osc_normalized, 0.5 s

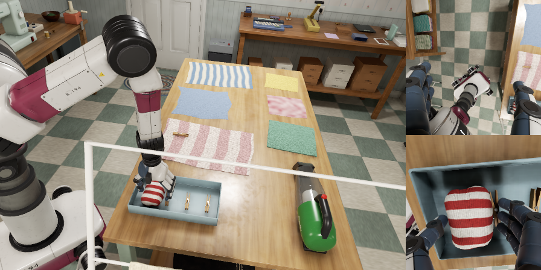R 412 -299 39, 4 1 -100, 70 -71 2, 81, tips 0 -52 145, 23 47 147, 0 47 147, -23 47 147. L 497 207 599, -4 27 -96, 68 -70 -23, 126, tips 0 76 145, 23 -74 147, 0 -74 147, -23 -74 147. Camera 109 -888 813, 51 60 -62, 79 -60 7

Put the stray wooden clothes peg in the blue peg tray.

[-0.004, 0.003, 0.320, 0.000, 0.000, 0.000, -0.27, 0.000, 0.000, 0.000, 0.000, 0.000, 0.000, 0.000, 0.000, 0.000, 0.000, 0.000, 0.000, 0.000, 0.000, 0.000, 0.000, 0.000, 0.000, -1.00, 0.000, 0.000, 0.000, 0.000, 0.000, 0.000, 0.000, 0.000, 0.000, 0.000, 0.000, 0.000]
